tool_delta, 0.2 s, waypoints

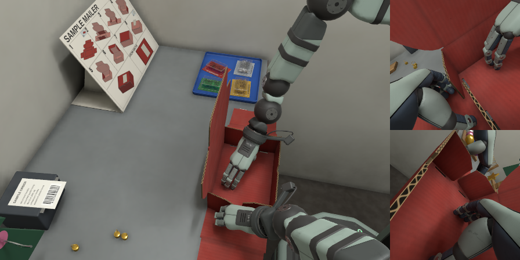R 137 731 507, -10 99 4, -56 -2 -83, 81, tips 13 -8 103, 18 84 105, 2 90 105, -11 90 102. L 116 719 368, 8 94 33, 97 0 -23, 52, tips 13 -7 104, 18 -71 105, 4 -72 105, -10 -72 102. Base. Camera 1504, 1 73 68, 100 -2 0

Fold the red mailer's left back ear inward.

R503496510503501500486t503502501i501491502m500500500r500499500 L513500505500500500501t500500500i501500500m500500500r500500500 B500500500
